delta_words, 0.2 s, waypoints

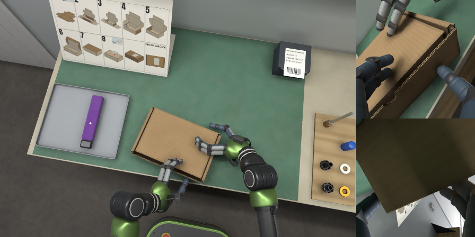R 104 921 189, -82 35 46, -57 -41 -71, 73, tips 0 -45 145, 12 45 147, -12 44 146. L 17 931 59, 55 51 67, 36 58 -73, 68, tips 0 43 146, 12 -41 146, -12 -44 146. Base. Camera 1760, 1 97 26, 100 -1 0

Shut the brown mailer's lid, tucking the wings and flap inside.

R right 15 down 2 away 20 ccw 3 close 3t500501501i500495500m500500500 L right 21 down 3 away 15 tipnear 1 ccw 3 tipright 1 close 2t500500500i500500500m500504500 B500500500
